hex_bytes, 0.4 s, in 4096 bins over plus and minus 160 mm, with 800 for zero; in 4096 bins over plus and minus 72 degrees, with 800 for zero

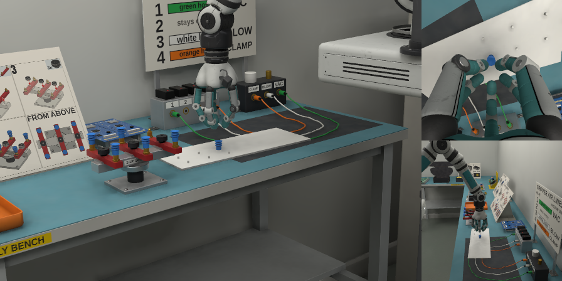R 5 439 1696, -1 100 -1, -76 0 65, 28, tips 0 -22 147, 21 -7 147, 13 17 146, -13 18 147, -21 -7 146. Camera 1399, -1 28 96, 100 3 0

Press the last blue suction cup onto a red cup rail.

7EB7F19CA8097F4800D30800800800800800800800800800800800800800800800
